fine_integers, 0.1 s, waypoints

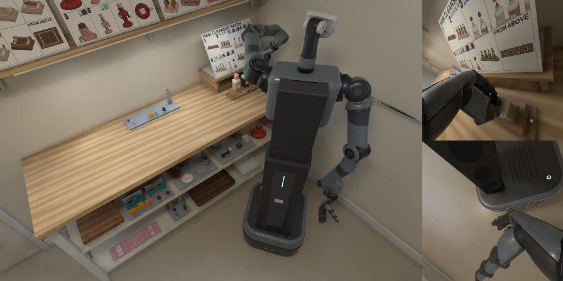R -119 -299 467, -80 -39 -46, 23 52 -82, 96, tips 17 -13 122, 29 106 123, 6 107 125, -18 107 121. L 651 269 1010, 0 0 -100, 17 -99 0, 23, tips 17 -29 123, 25 -68 124, 6 -68 123, -13 -40 61. Base. Camera -986 27 1896, 65 28 -70, 32 -94 -8
-11911,-29878,46661,-7976,-20647,9783,9600,1687,-1266,12195,2906,10597,12349,560,10690,12459,-1797,10681,12108,65071,26873,100972,-31268,-2664,-47,2257,1738,-2897,12253,2548,-6845,12437,560,-6762,12349,-1323,-4042,6142,0,0,0

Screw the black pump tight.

-11927,-29877,46668,-7980,-20656,9788,9600,1683,-1259,12197,2905,10593,12350,560,10685,12460,-1797,10676,12109,64817,26998,100772,-30800,6416,-12,848,1935,-5381,11363,2446,-5427,12043,560,-5548,11963,-1325,-4143,5777,0,-1,2
